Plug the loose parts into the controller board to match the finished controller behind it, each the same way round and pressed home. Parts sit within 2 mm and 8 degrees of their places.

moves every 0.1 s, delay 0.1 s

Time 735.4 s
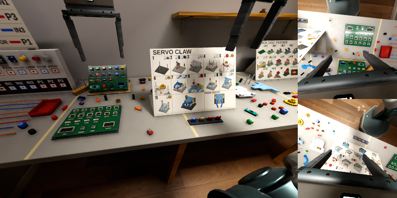C535 R586516345500600500407500463128e621477273 L457525348500600500407500463128e427475271 E478535

R499499499 L499499498
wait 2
R500499498 L500500499
Re502498501 Le499497502
hold
Re504494502 Le497492501
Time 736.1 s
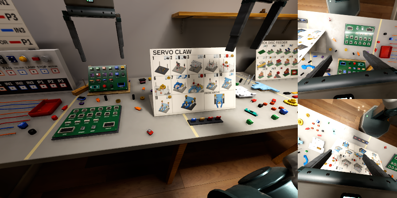C535 R586517345500600500407500463128e621477273 L458526348500600500407500463128e426475271 E478535

Re504494502 Le497492501
R499499499e505493502 Le496490501
Re505493502 Le496490502
Re505492502 Le496489502
Re506491501 Le496488502
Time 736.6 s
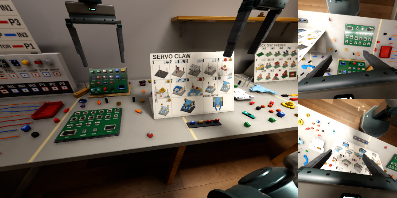C535 R586522345500600500407500463128e624479273 L458531348500600500407500463128e424475270 E478535

Re506491502 Le496487502
Re507490502 Le495486502
Re507489502 Le495485502
Re508488502 Le494484503
Re508487503 Le494483503
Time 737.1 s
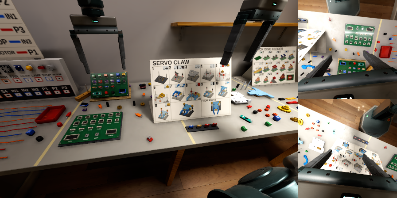C535 R586529345500600500407500463128e627482273 L458538348500600500407500463128e422476271 E478535

Re509487503 Le495482503
Re508486503 Le495481504
Re509486503 Le495481504
Re509485504 Le495480505
Re509485504 Le495480505
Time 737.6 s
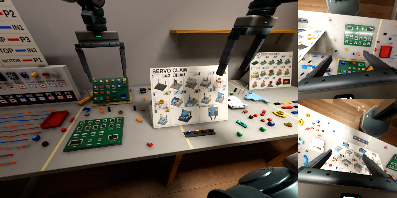C535 R586539345500600500407500463128e630486274 L457548348500600500407500463128e420477272 E478535

Re508485505 Le496480506
Re508485505 Le496481506
Re508485505 Le496481506
Re508485505 Le496481507
R500500498e508485505 Le497481507
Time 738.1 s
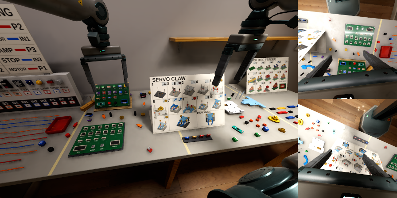C535 R586551345500600500407500463128e634490275 L458560348500600500407500463128e418480273 E478535

Re507485506 Le497481507
Re507485506 Le497482508
Re506485507 Le498482508
R499498499e506485506 Le498482508
Re506485507 Le499482508
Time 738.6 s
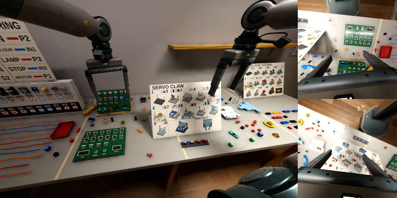C535 R586562344500600500407500463128e637495277 L458571348500600500407500463128e417482276 E478535

Re506485507 Le499483509
Re505485507 Le499483509
Re505485507 Le499484509
Re505485507 Le500484509
Re505485507 Le500484509
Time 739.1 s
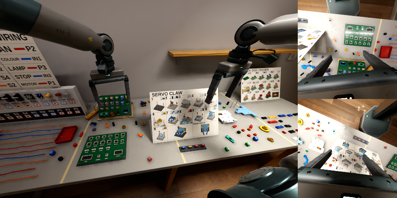C535 R586573345500600500407500463128e640499279 L458582348500600500407500463128e416486279 E478535

Re505485508 Le500484510
Re505485508 Le500484510
Re504485508 Le501484510
Re504485508 Le501485510
Re504485508 Le501485510
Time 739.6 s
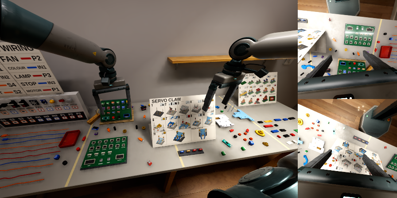C535 R586584345500600500407500463128e642504282 L458593348500600500407500463128e416490283 E478535

Re504485509 Le501485510
Re503485509 Le502485511
Re503485509 Le502486511
R499498498e503486509 Le502486510
Re503486509 Le502487510
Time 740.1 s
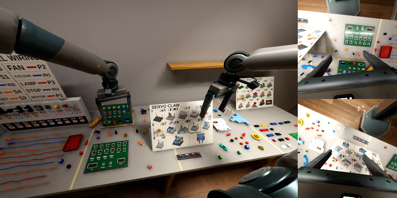C535 R585596344500600500407500463128e643509285 L457605348500600500407500463128e416494286 E478535

Re503486509 Le503487510
Re502487509 Le503488510
Re502489509 Le503490509
Re502491508 Le502492508
Re502492507 Le502493507
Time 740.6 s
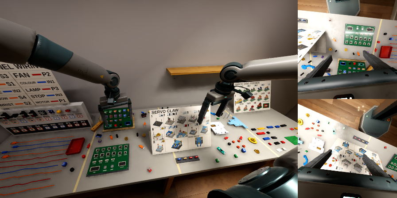C535 R585606344500600500407500463128e644513288 L457615348500600500407500463128e417499290 E478535

Re501493507 L499498499e502494507
Re501494506 L499498498e502494506
Re501495506 Le502495506
R500498498e501495505 Le502496505
Re501496505 Le501497505
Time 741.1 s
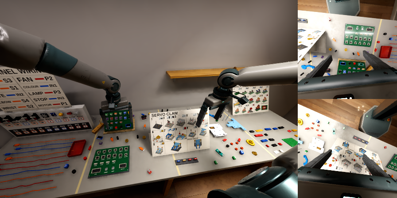C535 R585612344500600500407500463128e645516290 L457621348500600500407500463128e418501292 E478535

hold
Re500498504 Le501499504
hold
hold
hold
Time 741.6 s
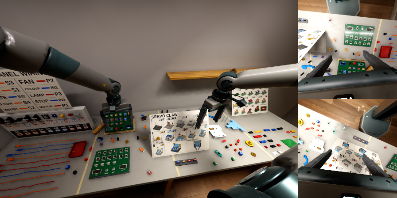C535 R585614344500600500407500463128e645517291 L457623348500600500407500463128e418503293 E478535

hold
R499493499
R499487499500500500460
R499477499501500500460
R500470498500500500460
R500470498500500500462
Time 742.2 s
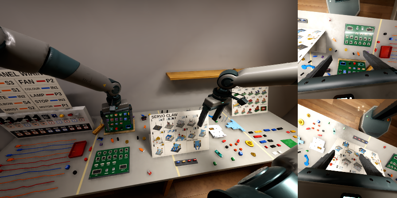C535 R585610344500600500407500463077e644514288 L457623348500600500407500463128e418503293 E478535

R500477497500500500500
R499487498
hold
hold
hold
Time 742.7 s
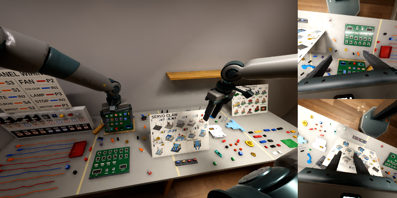C535 R585603344500600500407500463050e644512286 L457623348500600500407500463128e418503293 E478535

hold
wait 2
R499498498
R499497497
hold
hold
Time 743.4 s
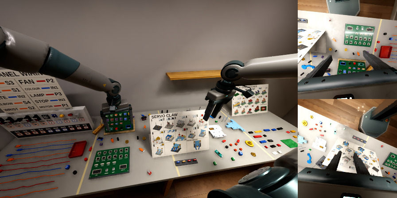C535 R585602344500600500407500463050e644511286 L457623348500600500407500463128e418503293 E478535

hold
hold
B502499503
B511496515
B525492533
B537489548
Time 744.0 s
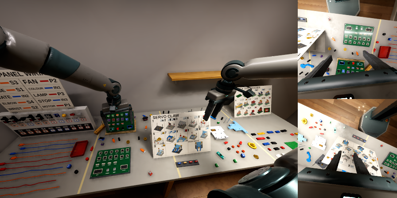C534 R585602345499600501407500463050e643512289 L457622349500600500407500463128e417503296 E478535

B542487554
B540488551
B530491539
B515496520
hold
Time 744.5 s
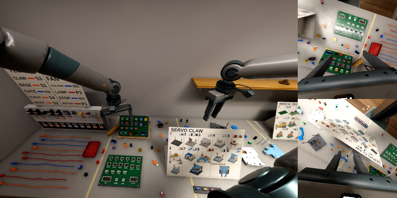C535 R586603342500600499407500463050e645511282 L458624346500600499407500463128e419502289 E478535

hold
hold
hold
hold
hold
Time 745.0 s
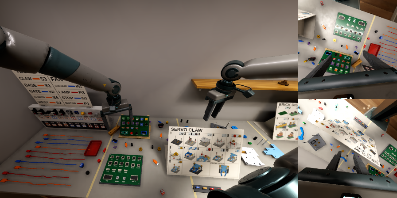C535 R585602344500600500407500463050e644512287 L457623348500600500407500463128e418503293 E478535

hold
hold
hold
hold
hold
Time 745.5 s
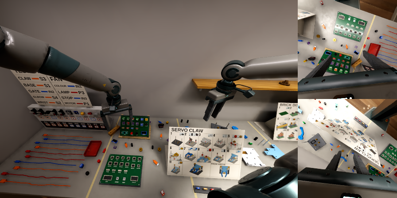C535 R585602344500600500407500463050e644511287 L457623348500600500407500463128e418503293 E478535

L499500500 E500501
E492514
E478538
R500498497 E463564
E456575
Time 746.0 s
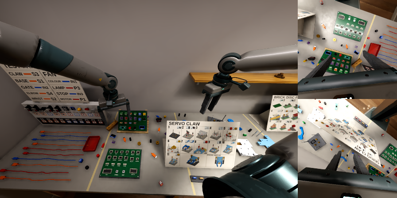C542 R577599350500600500410500457050e639508297 L449620345500600500410500457128e414499288 E474541

E463563
hold
hold
hold
hold
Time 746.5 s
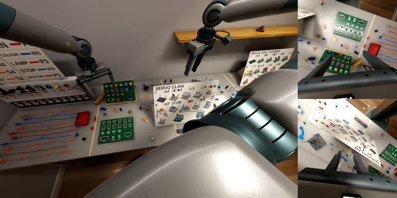C554 R560594361500600500416500445050e629503316 L434615340500600500416500446128e406494279 E467554

hold
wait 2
L496504495500497500500e493506501
L491510490500493500475e484511499
L482522481500486500500e471519496
L474532473500479500460e460526492
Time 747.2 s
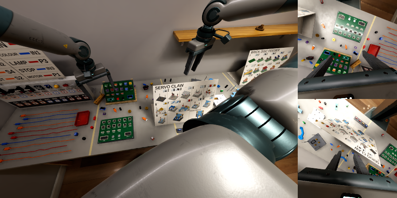C554 R560594362500600500416500445050e629503316 L431618338500600500420500439103e401497278 E467554

L466541465500473500460e449535487
L462546461500469500460e443542482
L460548459500467500471e439550477
L460549458500466500500e438556471
L460548458500466500500e438565465
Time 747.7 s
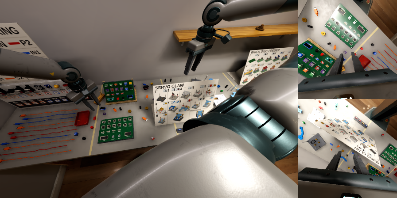C554 R560594362500600500416500445050e629503316 L416637322500600499455500411034e377515270 E467554

L461549459500466500500e440572458
L465549464501468501500e449575458
L470548470501471501500e460571460
L480539480501478501500e477554474
L489529488500485500500
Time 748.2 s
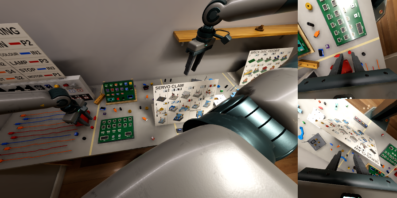C554 R560594362500600500416500445050e630503317 L402659308500600500498500400034e357544253 E467554

L496515495500492500500
L499506498
hold
hold
hold
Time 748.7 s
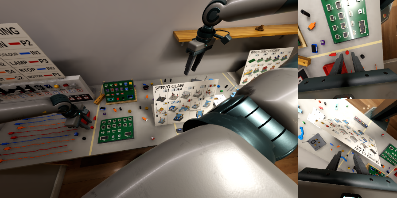C554 R560594362500600500416500445050e629503317 L401662307500600500506500400034e356548252 E467554

hold
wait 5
L500499498
L500499497
hold
hold
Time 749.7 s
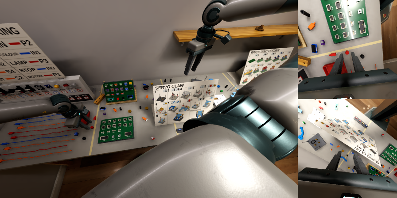C554 R560594362500600500416500445050e629503317 L401662307500600500505500400034e356548252 E467554

hold
L500499499
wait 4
L500506500
L500514500
L500523500
L499526500
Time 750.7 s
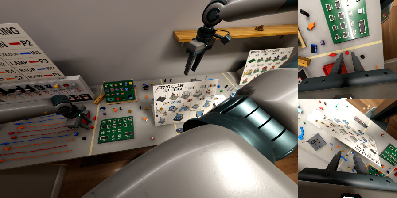C554 R560594362500600500416500445050e629503317 L401665307500600500505500400034e356551253 E467554

L500522499
L499515499
hold
L500502499
hold
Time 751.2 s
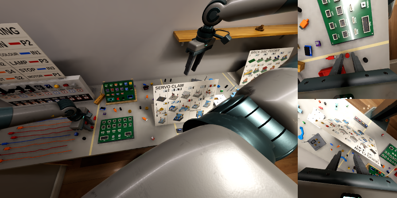C554 R560594362500600500416500445050e629503317 L401673307500600500505500400034e357555254 E467554

L500499499500500500466
hold
hold
hold
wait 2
L500493499
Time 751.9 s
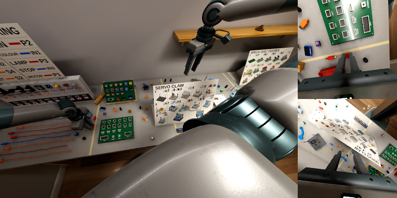C554 R560594362500600500416500445050e629503317 L401673308500600500505500400017e357555254 E467554

L500484499
L501468498501501500500
L505455496500502500500e497469495
L515452493500504500500
L528458487499505500500
